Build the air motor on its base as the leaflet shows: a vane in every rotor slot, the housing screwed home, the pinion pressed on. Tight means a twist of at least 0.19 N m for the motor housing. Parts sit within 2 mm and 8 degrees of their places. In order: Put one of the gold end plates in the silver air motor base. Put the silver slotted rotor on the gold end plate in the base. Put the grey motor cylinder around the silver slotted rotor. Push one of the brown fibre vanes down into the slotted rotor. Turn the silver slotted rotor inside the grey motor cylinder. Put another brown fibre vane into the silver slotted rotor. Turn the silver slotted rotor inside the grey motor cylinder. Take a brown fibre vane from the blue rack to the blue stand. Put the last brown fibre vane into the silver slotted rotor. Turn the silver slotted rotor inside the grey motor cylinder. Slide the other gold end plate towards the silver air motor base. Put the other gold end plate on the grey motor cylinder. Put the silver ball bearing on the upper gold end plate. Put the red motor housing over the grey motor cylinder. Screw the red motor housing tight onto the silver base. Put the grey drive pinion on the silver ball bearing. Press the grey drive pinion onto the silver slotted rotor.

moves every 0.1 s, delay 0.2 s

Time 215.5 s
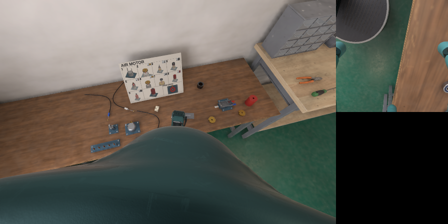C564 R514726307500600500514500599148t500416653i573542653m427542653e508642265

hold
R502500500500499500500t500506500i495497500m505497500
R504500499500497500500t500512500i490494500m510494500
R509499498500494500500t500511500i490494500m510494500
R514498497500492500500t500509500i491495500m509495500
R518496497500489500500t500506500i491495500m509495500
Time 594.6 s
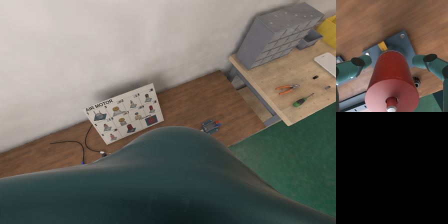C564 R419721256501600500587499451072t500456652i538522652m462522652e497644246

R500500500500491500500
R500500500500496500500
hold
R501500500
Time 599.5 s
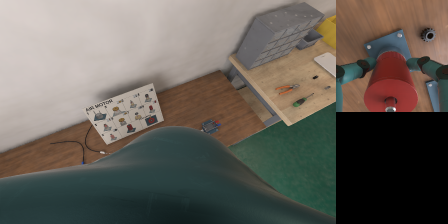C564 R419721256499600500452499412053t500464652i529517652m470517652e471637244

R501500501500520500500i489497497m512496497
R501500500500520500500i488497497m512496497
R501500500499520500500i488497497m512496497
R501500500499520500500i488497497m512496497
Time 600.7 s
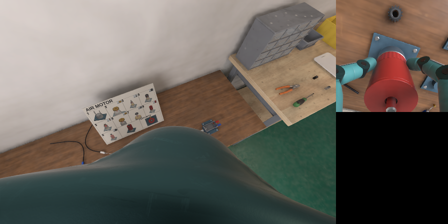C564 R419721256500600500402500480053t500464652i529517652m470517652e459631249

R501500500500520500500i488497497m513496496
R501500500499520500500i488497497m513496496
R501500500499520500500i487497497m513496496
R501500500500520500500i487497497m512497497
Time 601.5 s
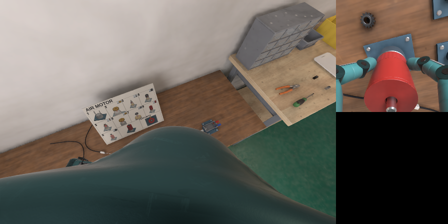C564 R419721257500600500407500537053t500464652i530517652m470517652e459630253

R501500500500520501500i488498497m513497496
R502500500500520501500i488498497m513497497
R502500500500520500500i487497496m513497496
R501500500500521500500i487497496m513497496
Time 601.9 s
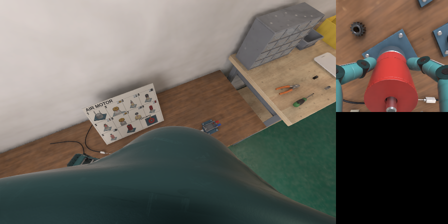C564 R419721257500600501422500563053t500464652i530517652m470517652e462632255

R501500499500521500500i487497496m513497496
R501500499500520500500i487498497m513497496
R501500500500520500500i487498497m513497497
R501500500500520501500i487498497m513497496
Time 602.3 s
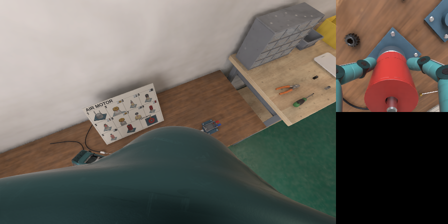C564 R419721257500600501443500583053t500464652i530517652m470517652e467634256

R501500500500521501500i487498497m514497496
R501500500500521501500i487497496m514497496
R501500500500520500500i487497496m514497496
R501500500500520500500i486498496m514497496
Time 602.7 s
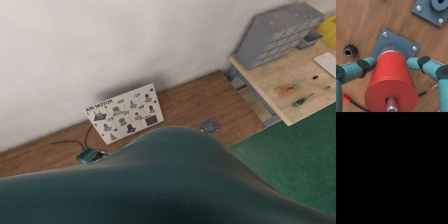C564 R419721257500600500469500595053t500464652i530517652m470517652e472637256

R501501500500521500500i487498496m513498496
R501501499500521501500i487498497m514498496
R501501499501520501500i487498497m513498497
R501501499501520500500i488498497m512498497
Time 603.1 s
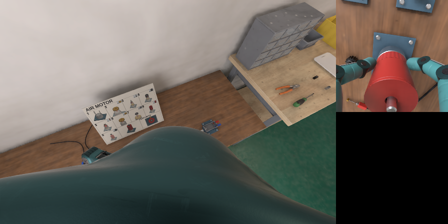C564 R419721257501600500502500600053t500464652i530517652m471517652e478639255

R501501499500520500500i487498496m513498496
R501501499500521500500i487498497m514498496
R501501499500521500500i487498497m514498496
R501500499501520500500i487498497m513498497
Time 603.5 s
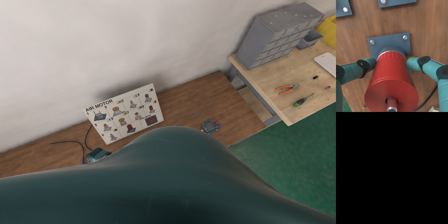C564 R419721257501600500527500596053t500464652i530517652m471517652e482641253

R501500499501520501500i487498497m513498497
R501500499501519501500i487498497m513498496
R501500499500512500500i486498496m514498496
R501500499500505500500i486497496m513498496
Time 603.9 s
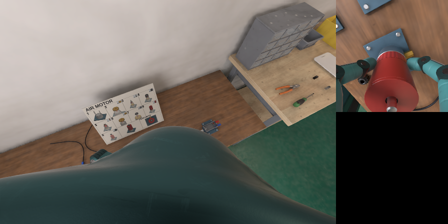C564 R419721256501600500553500585053t500464652i530517652m471517652e488642251

Ri487498497m513498497
Ri487498497m513498497
R501500500501501500500i487498497m513498497
R501500500501508500500i487498497m513498497
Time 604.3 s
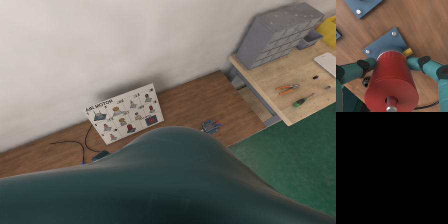C564 R420721256500600500563500578053t500464652i530517652m471517652e490643250

R500500500500515500500i486497496m513498496
R501500500500519500500i485497496m513498496
R501500500501520500500i486497496m513498496
R501500500501520500500i487498497m513498497
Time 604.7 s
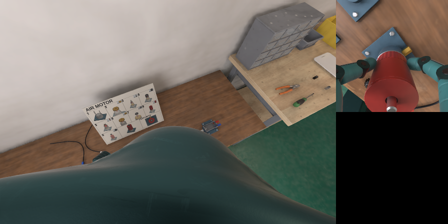C564 R420721257501600500571500571053t500464652i530517652m471517652e491643250

R501500500501520501500i487498497m513498497
R501500500501521501500i486498497m513498497
R501500500501521500500i486497496m513498496
R501500500500520500500i486497496m513498496
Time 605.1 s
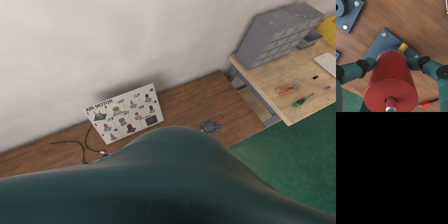C564 R420721256500600500589500545053t500464652i530517652m471517652e497644248

R501500500500520500500i486497496m513498496
R500500500501517500500i487498497m513498497
R500500500501514500500i487498497m513498497
R500500500501510500500i487498497m512498497
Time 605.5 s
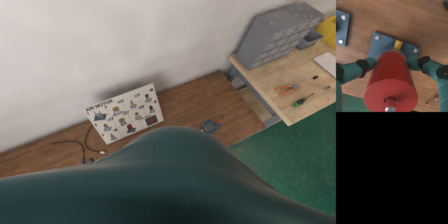C564 R420721256501600499598500521053t500464652i530517652m471517652e498644247

R500500500501506500500i486497496m513498496
Ri486497496m513498496
R500500500500501500500i486497496m513498496
Ri487498497m513498497
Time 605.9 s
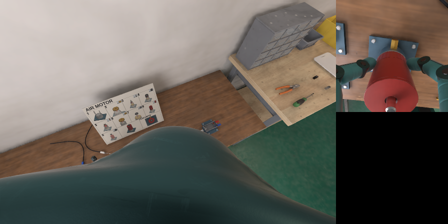C564 R419721256501600500600499505053t500464652i530517652m471517652e499644247

Ri487498497m513498497
Ri486498497m513498497
Ri486497496m513498496
Ri486497496m513498496
Ri486498497m513498497
Ri487498497m513498497
Ri487498497m513498497
Ri486498496m513498496
Ri486497496m513498497
Rt500504499i493499498m507499498
Rt500501500i500500501m500500501
Rt500499500i501500500m499500500
Rt500498500i501501500m499501500
Rt500498500i502501500m498501500
Rt500497500i502501500m498501500
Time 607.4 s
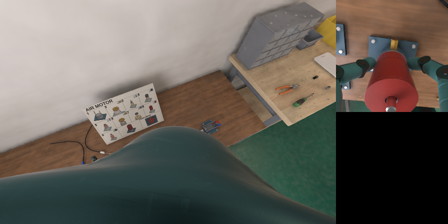C564 R419721256501600500600499505057t500462652i531518653m469518652e499644247

Rt500494500i507504500m493504500
Rt500495500
hold
Ri502501500
R499500500500498500500
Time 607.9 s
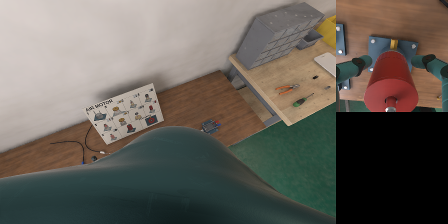C564 R419721256501600500600499505070t500456652i537522653m463521652e499644247

R499500500500495500500
R499500501500491500500
R499500501500487500500
R499500501500482500500
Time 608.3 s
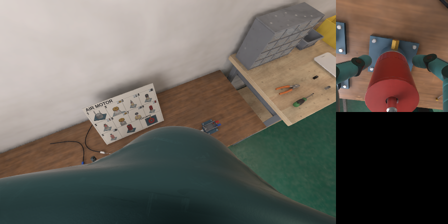C564 R419721256501600500600499509072t500456652i538522653m462522652e499644247

R499500501500476500500
R499499500500471500500
R500499500500468500500
R500499500500467500500
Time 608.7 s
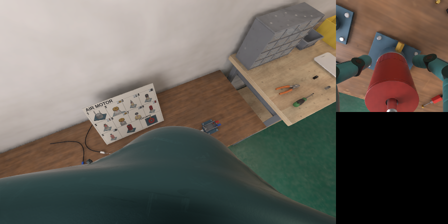C564 R419721257501600500593499537072t500456652i538522653m462522652e496644248

R500500501500467500500
R499500501499467500500
R499501500499467500500
R499500500500467500500
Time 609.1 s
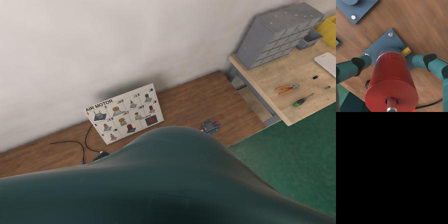C564 R419721257500600501566499575072t500456652i538522653m462522652e491643250

R500500500500467500500
R500500500500467500500
R500501500500468499500
R500500500500467499500
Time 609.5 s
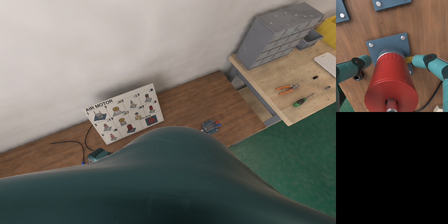C564 R419721257500600500525500597072t500456652i538522653m462522652e483641253

R500499500500467500500
R501499500500467500500
R501500500500468499500
R500499500500467499500
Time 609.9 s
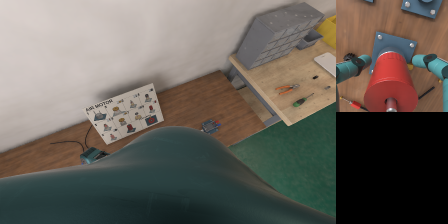C564 R419721257499600500478499598072t500456652i538522653m462522652e474638255

R499499500500467500500
R499500500500467500500
R500500500500468500500
R500499500500467500500
